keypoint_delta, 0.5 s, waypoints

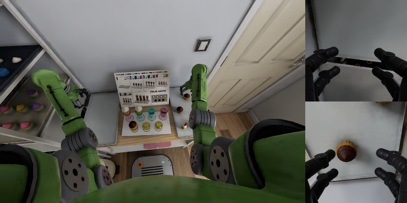R 283 661 519, 0 99 13, -100 -1 1, 65, tips 19 -40 146, 18 40 147, -18 40 147, -18 -40 147. L -449 551 365, -2 98 21, 9 21 -97, 57, tips 18 36 147, 18 -36 147, -18 -36 147, -18 36 147. Base. Camera 781, 0 84 55, 100 0 0

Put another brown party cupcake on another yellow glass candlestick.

R524553520507500502498501503t500500500i500500500m500500500r500500500 L500500500500499504501501496i500499499m500500500r500501500 B500500500
